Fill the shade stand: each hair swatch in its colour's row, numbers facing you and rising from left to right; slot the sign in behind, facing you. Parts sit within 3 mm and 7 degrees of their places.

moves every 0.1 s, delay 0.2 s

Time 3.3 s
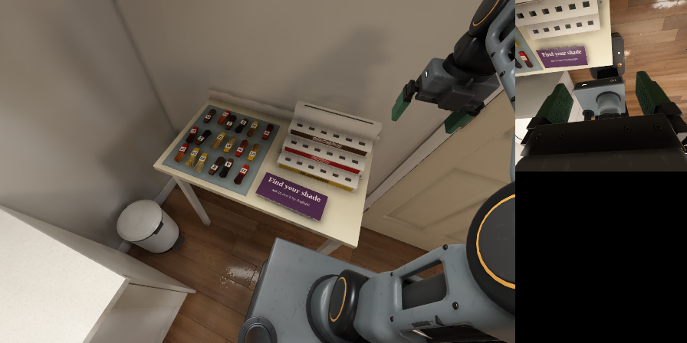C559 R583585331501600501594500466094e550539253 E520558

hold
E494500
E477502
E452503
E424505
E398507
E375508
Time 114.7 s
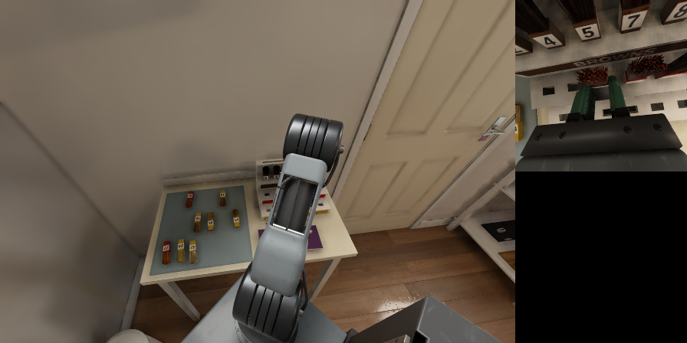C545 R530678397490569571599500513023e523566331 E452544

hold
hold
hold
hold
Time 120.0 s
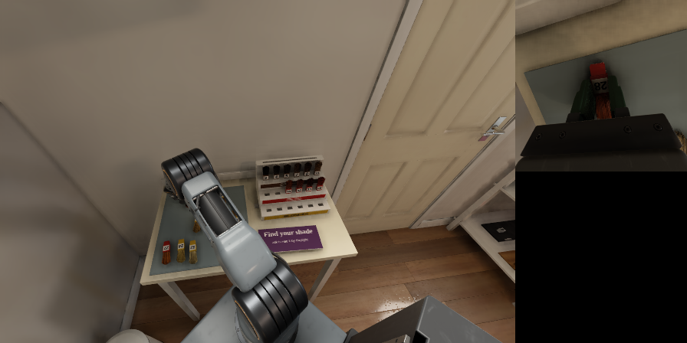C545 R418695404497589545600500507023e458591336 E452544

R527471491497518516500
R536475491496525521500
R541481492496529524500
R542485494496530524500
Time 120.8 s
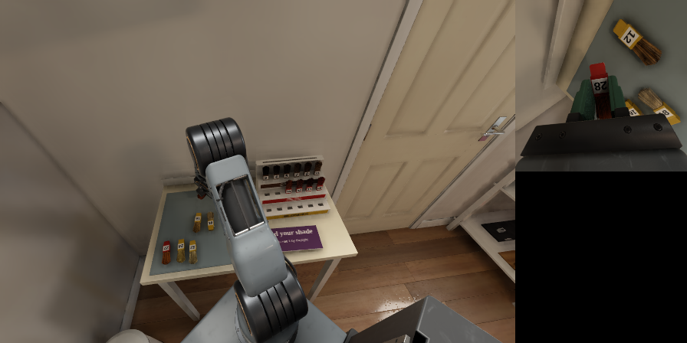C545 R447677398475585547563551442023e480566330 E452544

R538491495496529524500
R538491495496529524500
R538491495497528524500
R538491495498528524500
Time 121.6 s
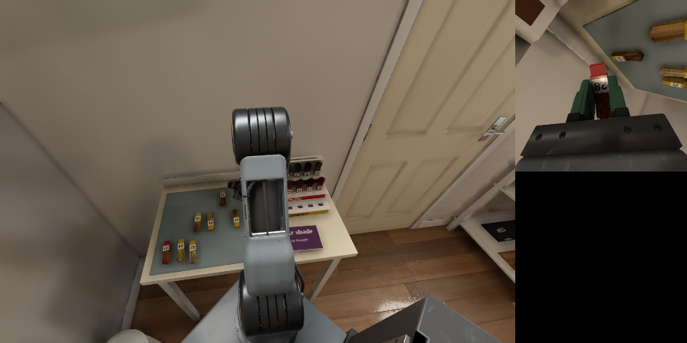C545 R482669393466566567454551427023e501558326 E452544

R543494498501528525500
R546497500503527525500
R548500502504526524500
R544505504504523520500
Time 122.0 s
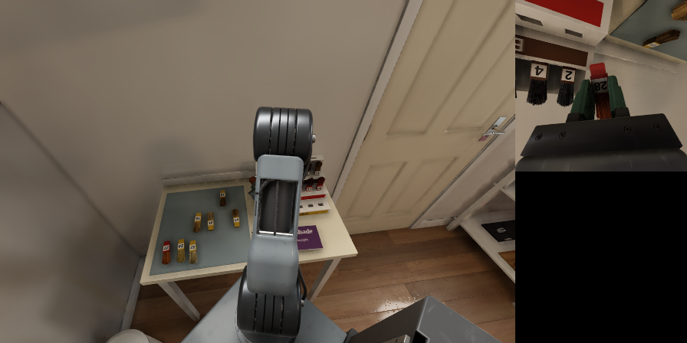C545 R501666393474552581413524457023e511559327 E452544

R537509506504519516500
R524512508503512510500
R512512508501506505500
R504507505
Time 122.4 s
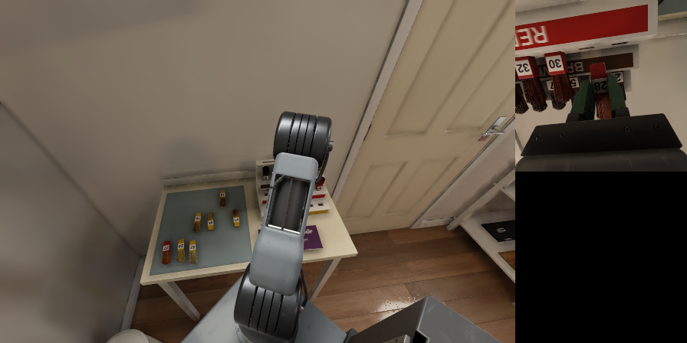C545 R518669395486542590401501484023e519566333 E452544

hold
hold
hold
hold
R499500500
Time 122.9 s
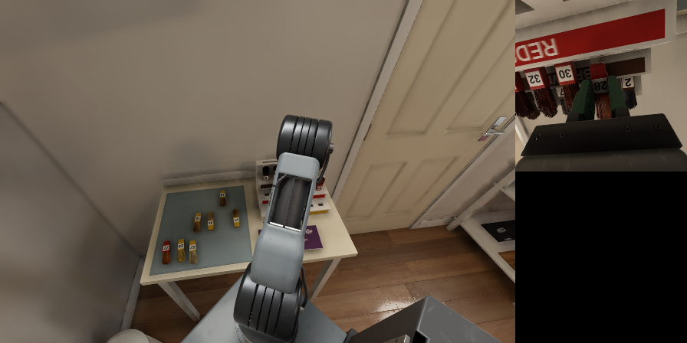C545 R519671396487542590401500486023e520568334 E452544

R498500500
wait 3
R500501500
R500502500
R500503500
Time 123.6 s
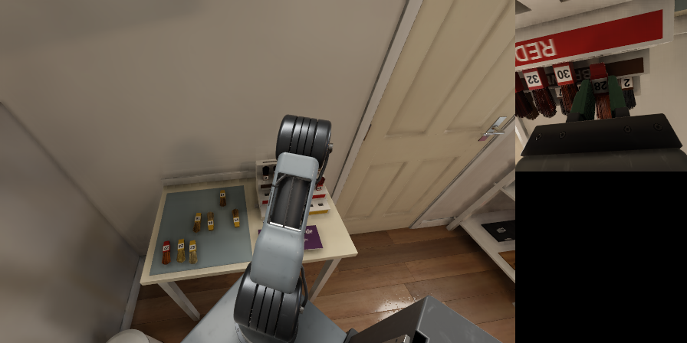C545 R518671397487542590401500486023e520568335 E452544

R500503500
R500504500
R500505500
R500505500
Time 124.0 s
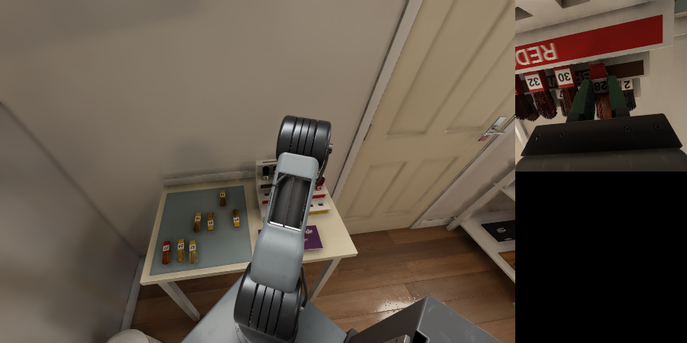C545 R518673397487542590401500486023e520569336 E452544

R500505500
R500506500
R500505500
R500505500
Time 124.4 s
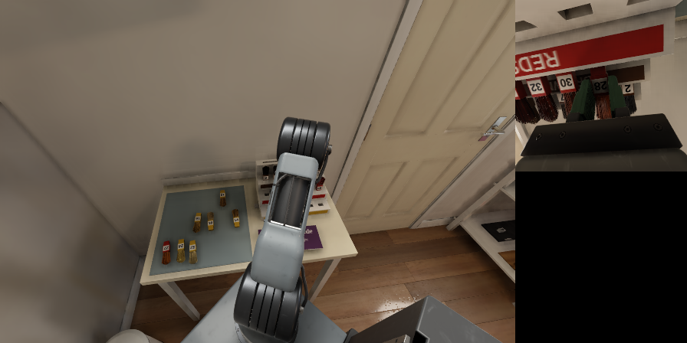C545 R518675397487542590401500486023e520571338 E452544

R500505500
R500503500500500500514
R500501500500500500509
hold
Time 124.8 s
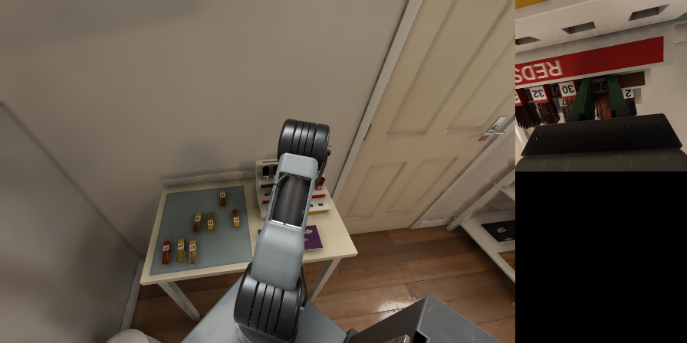C545 R518677397487542590401500486023e521573339 E452544

hold
hold
hold
hold
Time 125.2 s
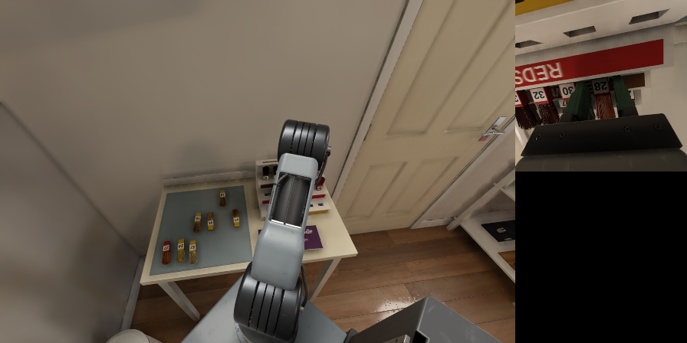C545 R518677397487542590401500486032e521573339 E452544

hold
R501495491
R499491481500499501500
R484488478496496505500
R466489481491492509504
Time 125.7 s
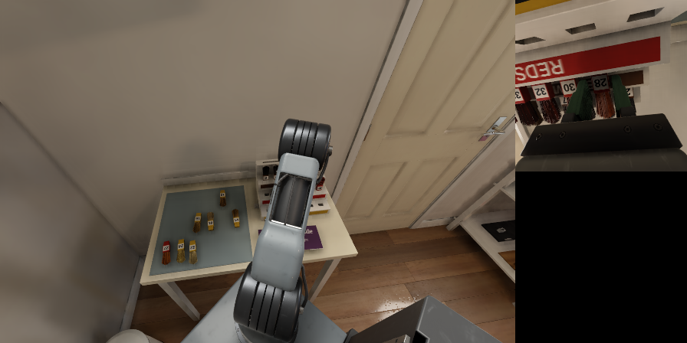C545 R518675392486542590401499485032e522571337 E452544

R449497485486489511500
R440505487482487512500
R437510487480487511500
R438512484479488508500
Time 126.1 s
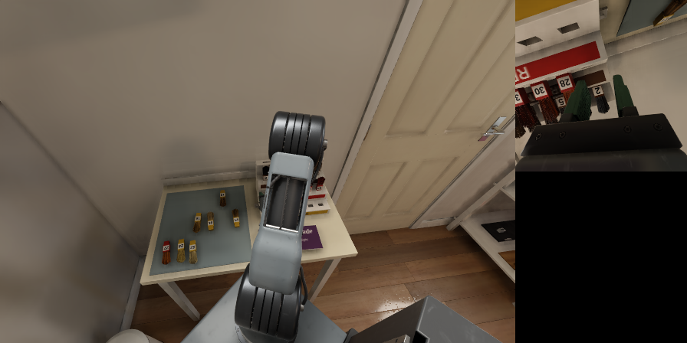C545 R498674385466555576406480473036e512563331 E452544

R440514479478489504500
R442515475477490501500
R444515472477492496500
R446515470479493492500
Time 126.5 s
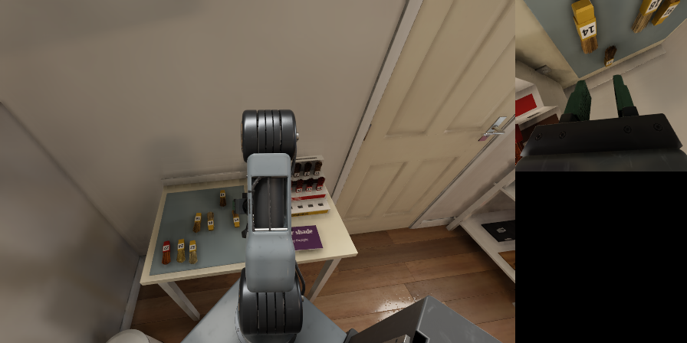C545 R472680376451573548413463468036e498562330 E452544

R450514469483495488500
R454513469486497485500
R455511470492499483500
R455509470498500482500
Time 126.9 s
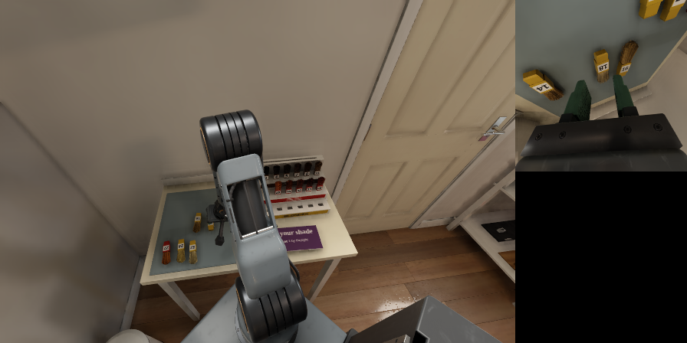C545 R449686362464590523409471471036e481562325 E452544

R466506476500501487500
R482502488502501494500
R490500496503501498500
R491500496504500499500e493502494
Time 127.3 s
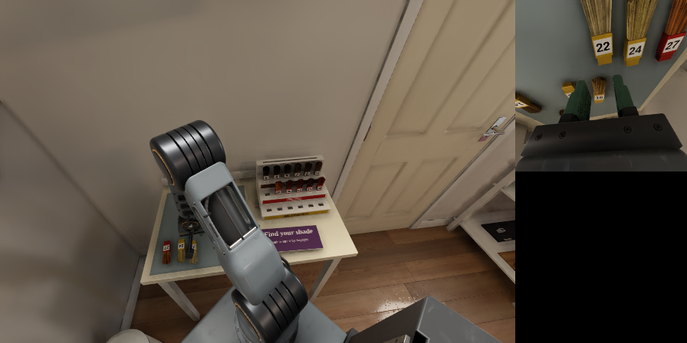C545 R435688353482596522405489472036e467563318 E452544

R491500494504500498500e489499497
R488502495503501498500
R489503496503501498500
R491500495503500498500
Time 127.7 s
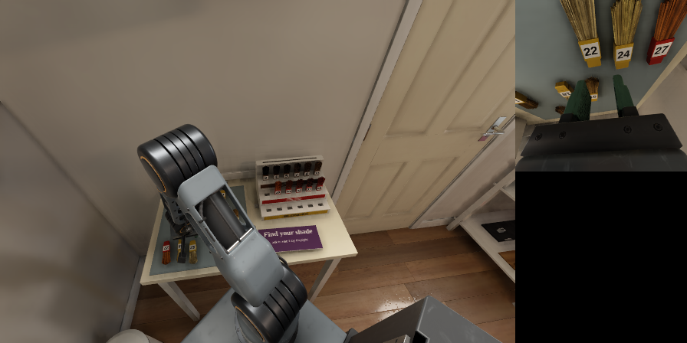C545 R430689351485595528404493472036e463564315 E452544

R490499494503500498500
R479500490507501498500
R467500484512502499500
R464501483513501501500
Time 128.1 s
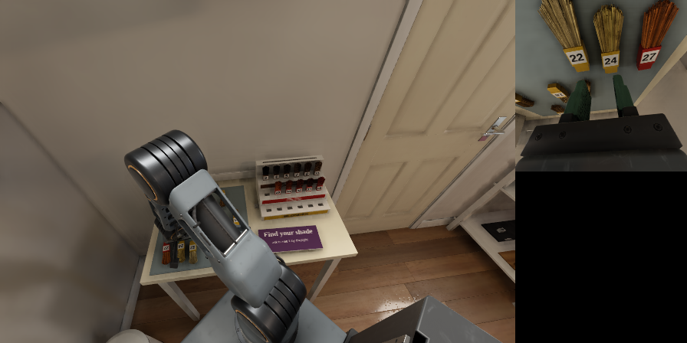C545 R424689348488593535404498473036e458565311 E452544

R470504485511500502500
R480507490508500502500
R489509495504500502500
R495507498
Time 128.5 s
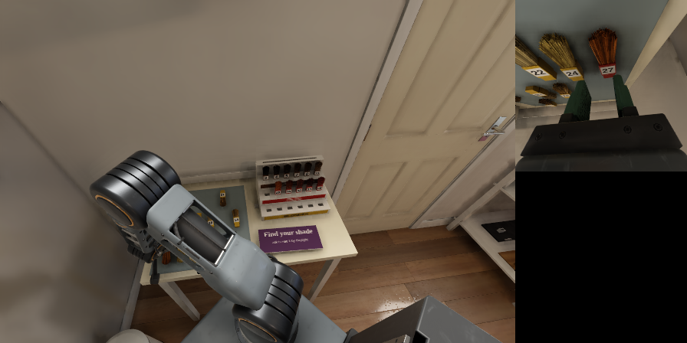C545 R411690341487586550403501474036e449570303 E452544

hold
hold
hold
hold
hold
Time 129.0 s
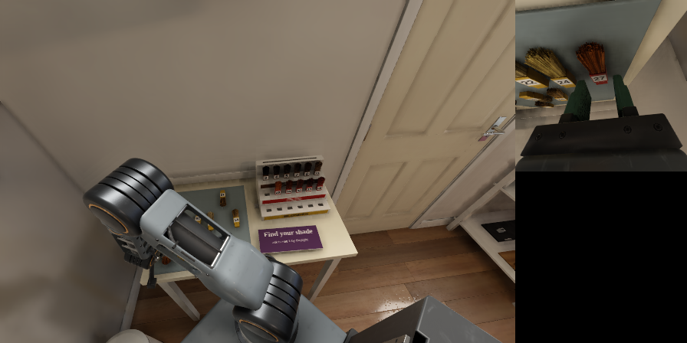C545 R410692341486585550403500474036e447572303 E452544

R501500501
hold
R501500500
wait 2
R500505499501500500500
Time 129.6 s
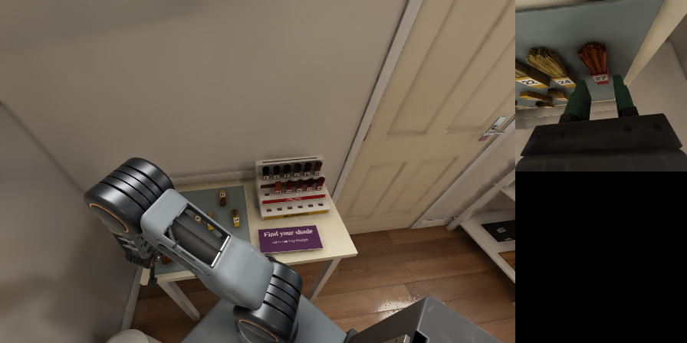C545 R410692341486585550403500474036e447572303 E452544

R500511499
R500511499
R500508500500500500478
R501505500
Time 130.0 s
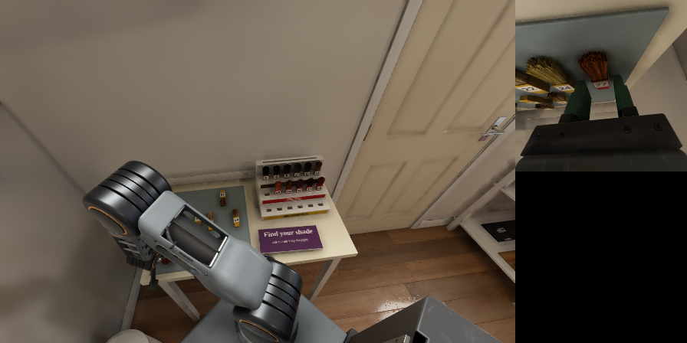C545 R410696340486585551403500474036e445574304 E452544

hold
hold
R500500500
hold
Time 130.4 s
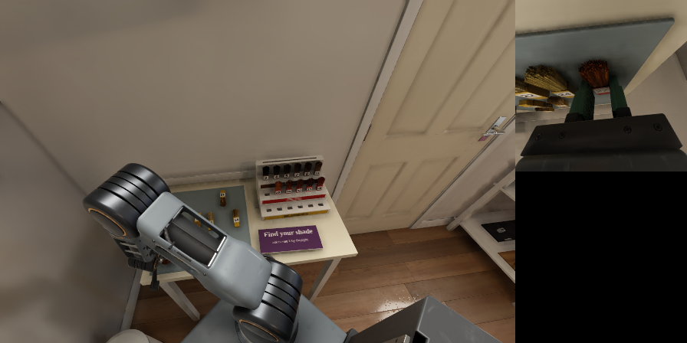C545 R410697340486585551403500474023e445575304 E452544

hold
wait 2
R500490500
R503480501500498499500
R516476506503490493500
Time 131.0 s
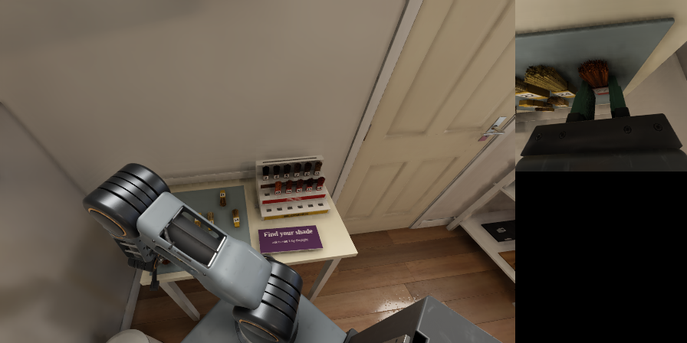C545 R410695340486585551403500474023e446574303 E452544

R529477514506482486500
R537481522508477480500
R542486527510474477500
R542489528509472477500
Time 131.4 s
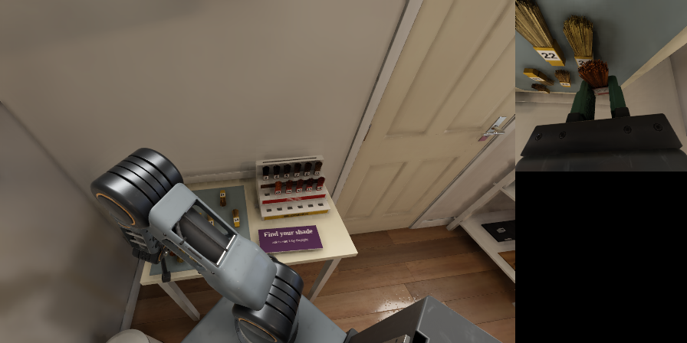C545 R421685346489583555415521452023e454566305 E452544

R542489528509472476500
R541490527509473476500
R539491526508473476500
R539491525507473475500
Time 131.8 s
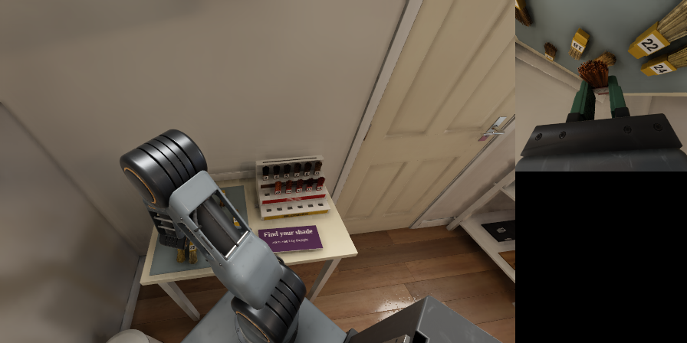C545 R440681359493577563455554429023e464562311 E452544

R539491524507473475500
R538491522508474475500
R537492521508474475500
R537492521507474475500
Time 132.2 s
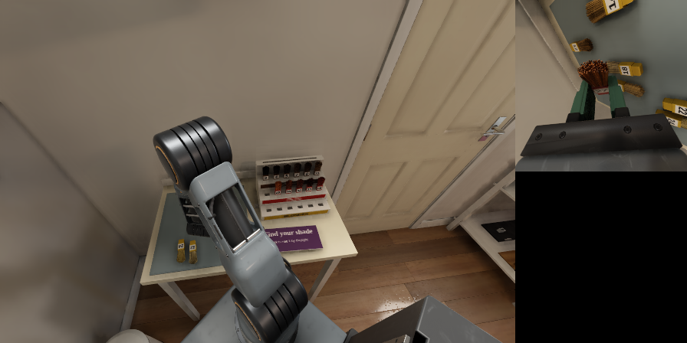C545 R457677370494572570511570429023e474559317 E452544

R538492520507474475500
R538492519508475474500
R537492518509475474500
R538492518509475473500
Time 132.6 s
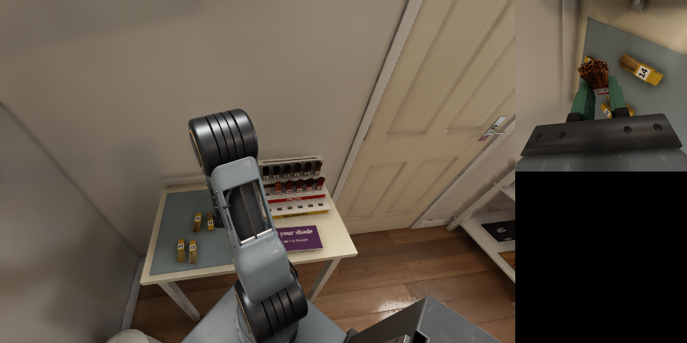C545 R474673379492565575562562452023e486558323 E452544

R539492518510477473500
R541493518510478473500
R541495518510479473500
R538498516510482476500
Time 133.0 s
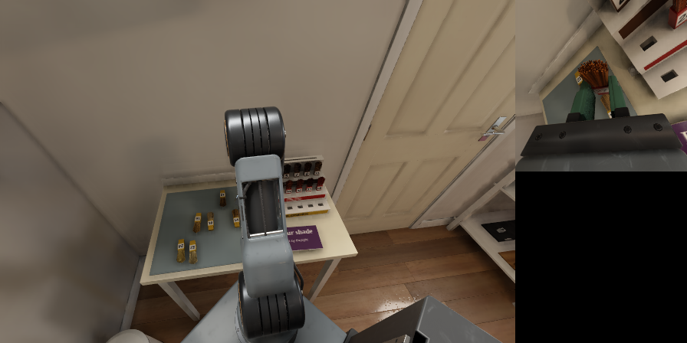C545 R492670387489557581594533489023e499559327 E452544

R533501514509487480500
R522506512506492487500
R512509509503496493500
R505506505501498497500
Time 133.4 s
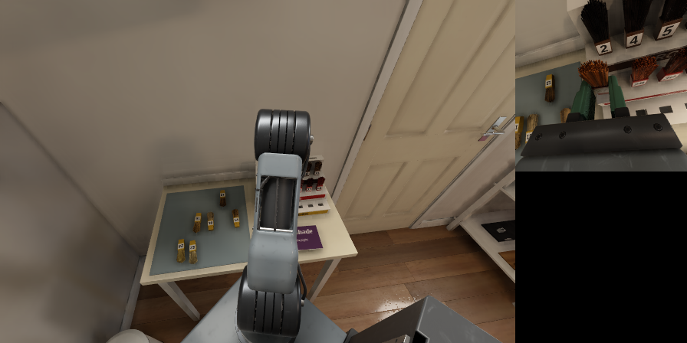C545 R506670394487550586599503513023e510563332 E452544

hold
hold
hold
R500500500
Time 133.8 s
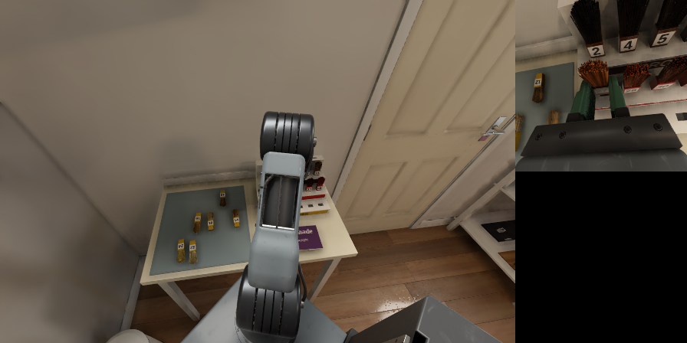C545 R507672395487549586599500514023e511565333 E452544

hold
R500501500
R500502501
R500502501
R500502500
R500503500
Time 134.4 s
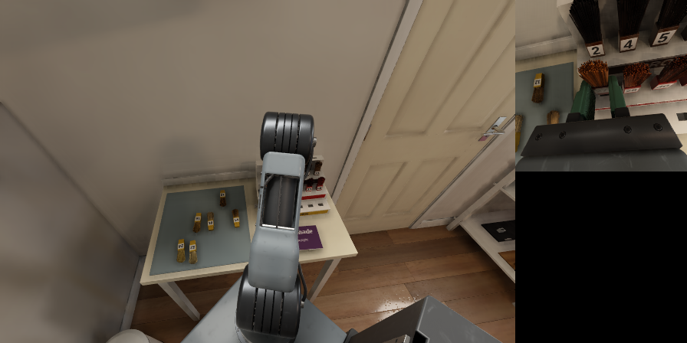C545 R507672395487549586599500514023e511565334 E452544

R500505500
R500505500
R500505500
R500505500
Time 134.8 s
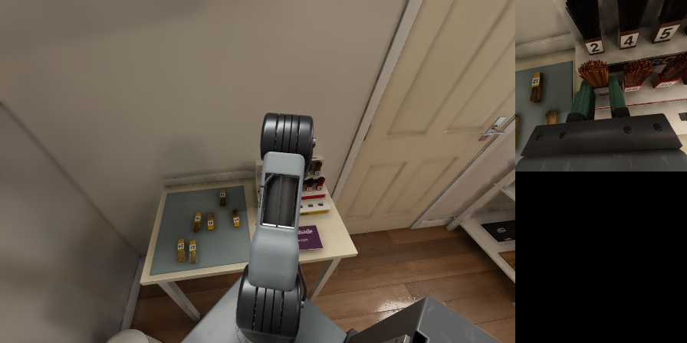C545 R507674395487549586599500514023e511567335 E452544

R500505500
R500505500
R500505500
R500503500500500500514
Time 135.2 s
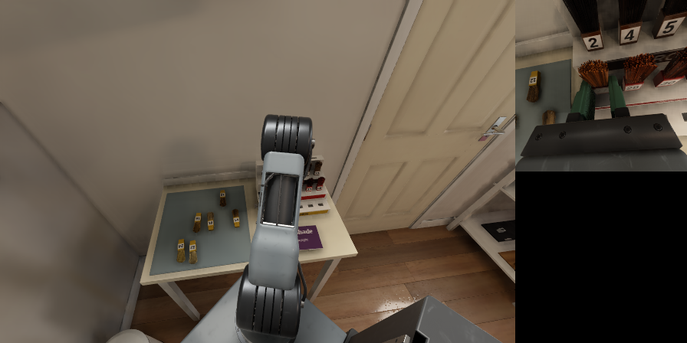C545 R507677395487549586599500514023e512569337 E452544

R500502500500500500509
hold
hold
hold
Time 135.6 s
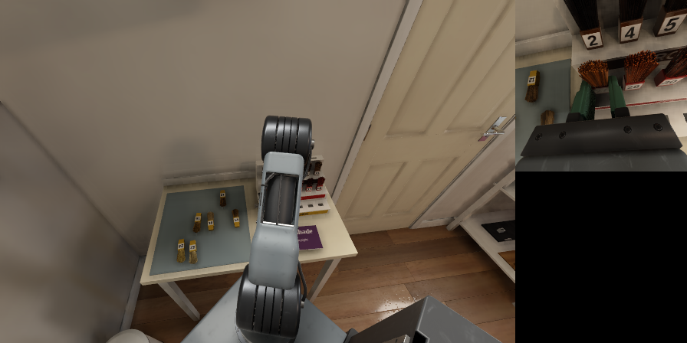C545 R507677395487549586599500514023e512569338 E452544

hold
hold
hold
hold
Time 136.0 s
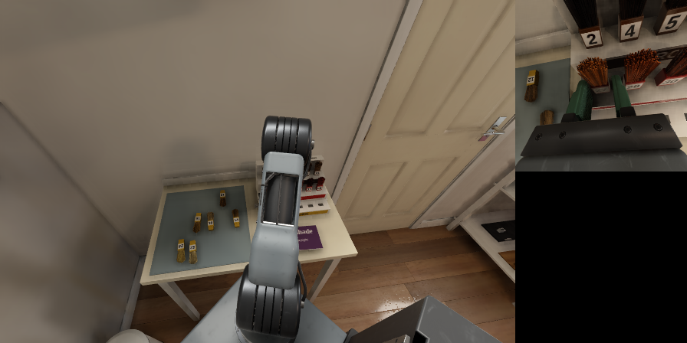C545 R507678395487549586599500514032e512570338 E452544

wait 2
R501495492
R499490483
R488490476497500497500
R474494474492500494500
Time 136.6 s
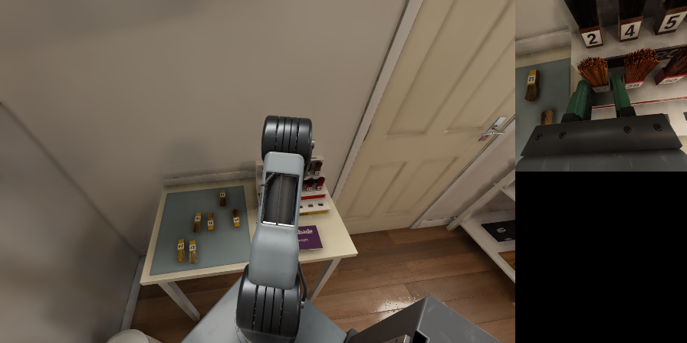C545 R507676392487549586599500514032e512567336 E452544

R461501475489500491500
R453508476488500490500
R451512474488499490500
R451512472488499491500
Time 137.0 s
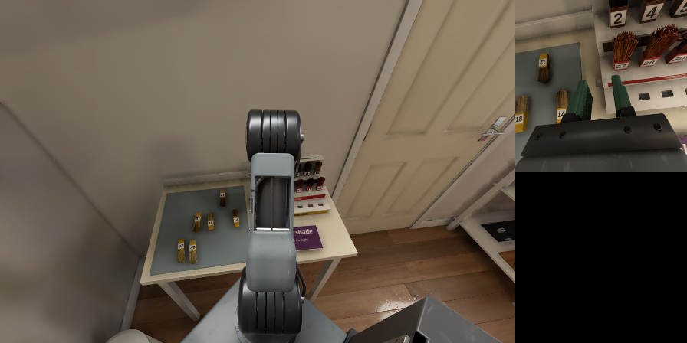C545 R494675381493560579599492515032e496561329 E452544

R451511471488500494500
R449511472489500496500
R448510473490500499500
R448509473490500501500
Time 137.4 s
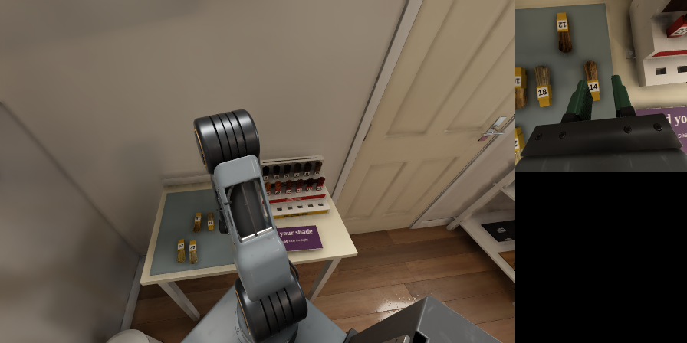C545 R472680369501574567597483518032e477560321 E452544

R448508473491499502500
R448509472491499504500
R449509473492499506500
R451509475492499506500
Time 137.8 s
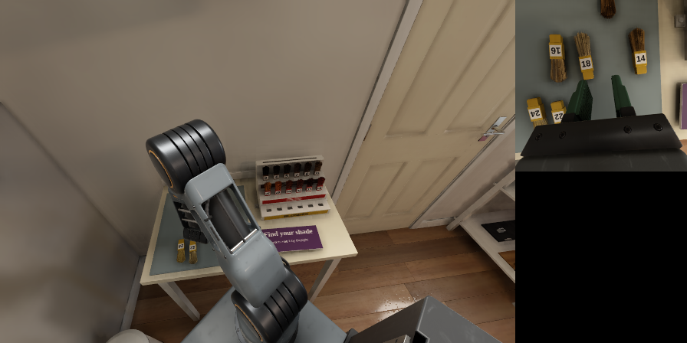C545 R449684356499583556597487521032e465562312 E452544

R457510478493500506500
R465511483495500505500
R477512490497500503500
R488512496498500502500
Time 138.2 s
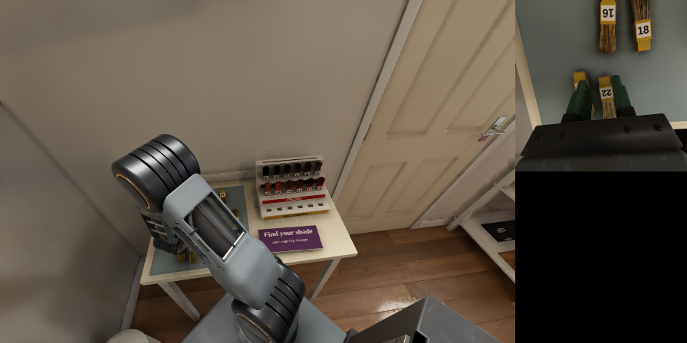C545 R428689344492588547597497522032e456565307 E452544

R495507500
R499502501
hold
hold
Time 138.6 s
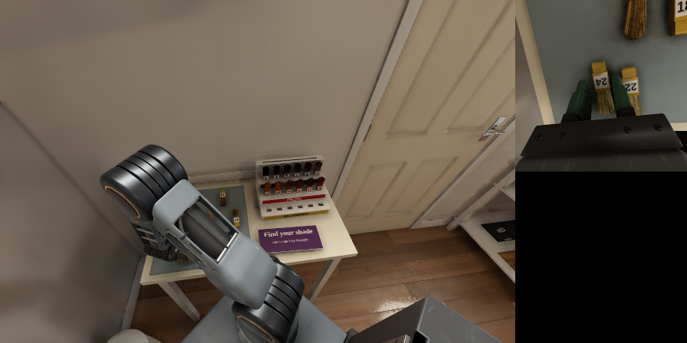C545 R423693342490589544597500522032e453568307 E452544

R500506501
R500511501
R500510501
R500506500499501500482
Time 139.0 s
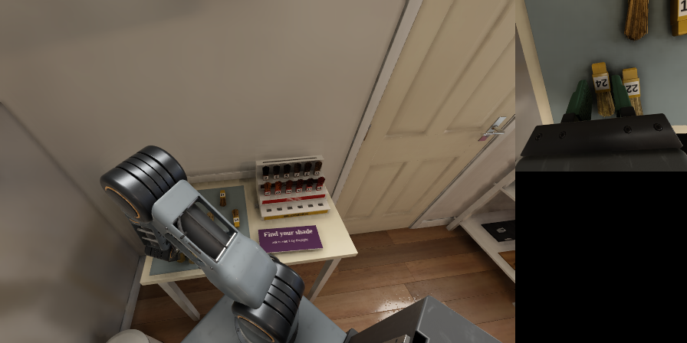C545 R423695343490589544597500523032e451570308 E452544

R501504500
R500502501500500501500
R500501500
hold
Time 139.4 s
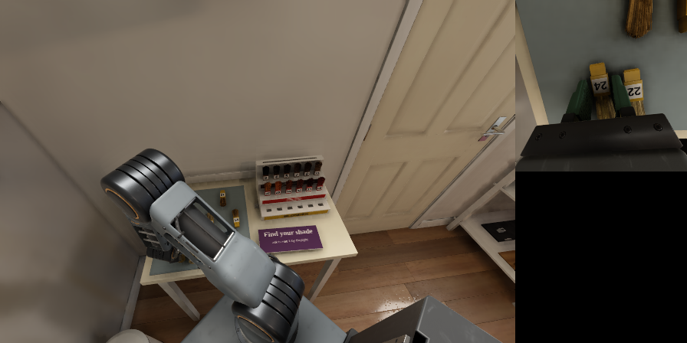C545 R423697343489589544598501522026e450572309 E452544

hold
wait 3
R500490500
R501478503500501500500
R508467512497505503500
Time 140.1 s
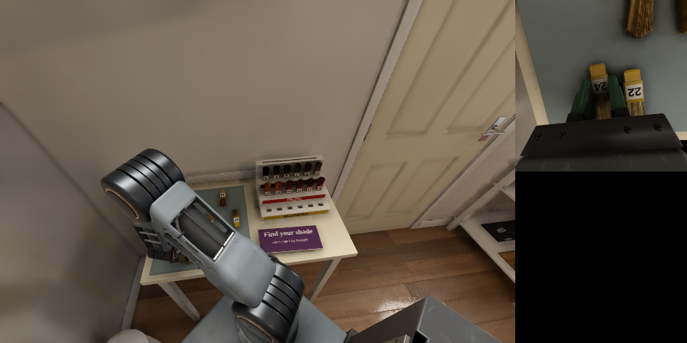C545 R424697343489589544598501522023e451570309 E452544

R517463521494511507500
R532470527491520511500
R544480529488527514500
R549488528487531516500
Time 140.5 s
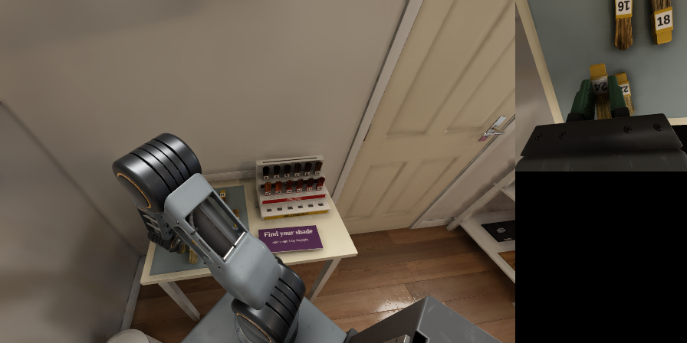C545 R429682349487591539599510509023e466559309 E452544

R549494526488532517500
R547496524490532517500
R546497522491532517500
R545498520492532518500
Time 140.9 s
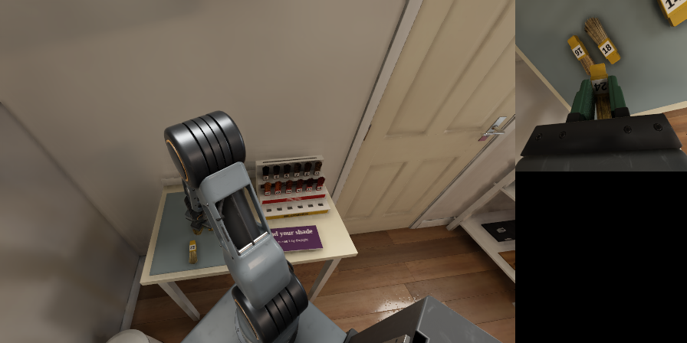C545 R451678361480594529586531460023e483555316 E452544

R545498518493532518500
R546497518494532518500
R546497518495532518500
R547497517496532518500
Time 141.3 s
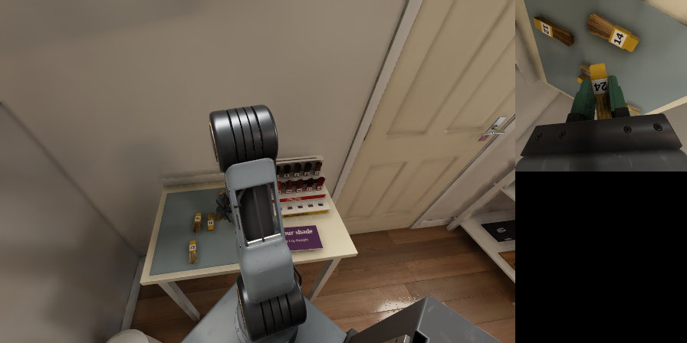C545 R471677370468590530545542422023e496555321 E452544

R549496516498531519500
R552496514499531520500
R555496513499532520500
R556496512500531519500
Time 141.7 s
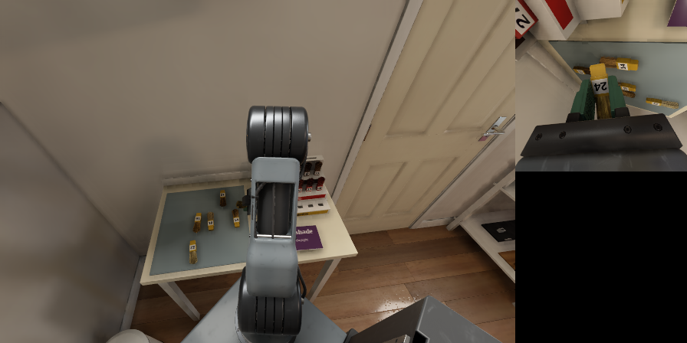C545 R493675378460581543490543410023e511557324 E452544

R558496510502530519500
R560496508503529519500
R561497506504528519500
R560499503505526518500
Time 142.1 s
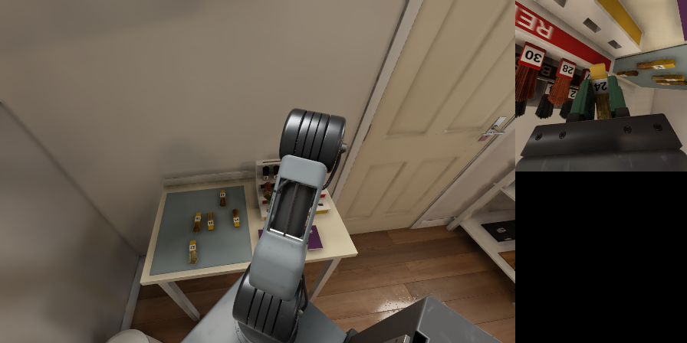C545 R519673383462568563438532428023e527561324 E452544

R560501502506525517500
R560504501506524516500
R557508502507522514500
R547512506506517511500
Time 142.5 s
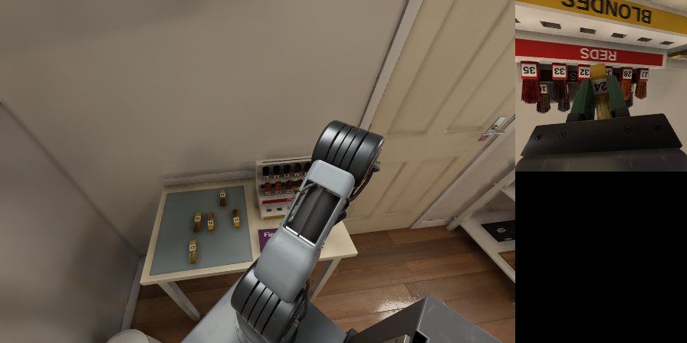C545 R546673384473553581409514461023e542568322 E452544

R535516510505513508500
R520516511503508504500
R507513511501503501500
R500507507
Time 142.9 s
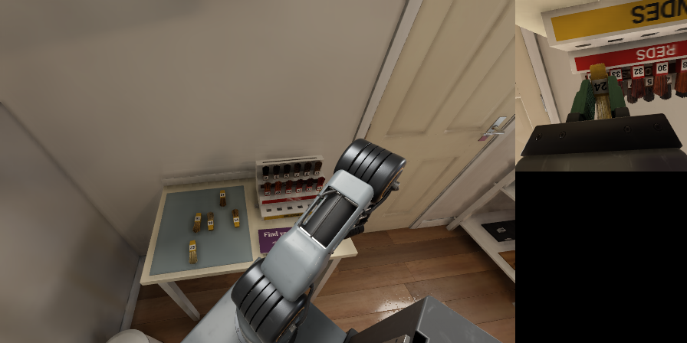C545 R565679387486542590401500485023e552579324 E452544

R499503503500500500500
hold
R499500500
hold
